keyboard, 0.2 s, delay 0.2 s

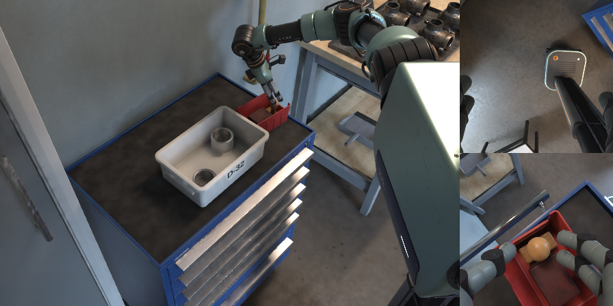R 152 904 1069, 44 90 7, 18 -1 -98, 42, tips 0 -30 145, 12 29 146, -12 29 147. L 96 599 62, 0 100 0, -3 0 100, 126, tips 0 75 145, 12 -74 147, -12 -74 147. Camera 1009, 1 75 67, 100 -1 0

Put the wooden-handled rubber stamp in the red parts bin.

R> r20 k3 l2 z28 thumb 0 -9 0 index 0 10 0 middle 0 10 0
